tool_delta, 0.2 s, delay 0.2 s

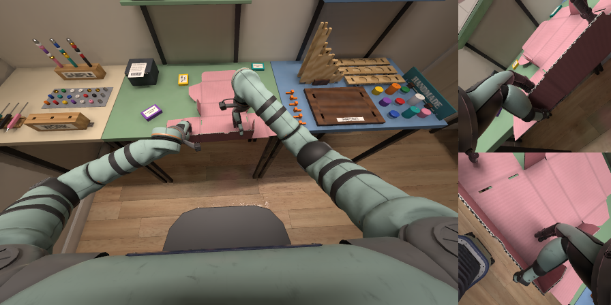R 42 505 361, 13 83 -54, -19 56 81, 81, tips 14 -6 102, 18 89 104, 3 88 105. L -159 520 337, 1 99 14, 3 14 -99, 40, tips 13 -13 104, 18 -65 105, 4 -65 106. Base. Camera 546, 1 89 45, 100 -1 0

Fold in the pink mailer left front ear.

R499504508504500499500t500500500i500501500m500525493 L502466506498510505499t500499500m499499500 B500500500
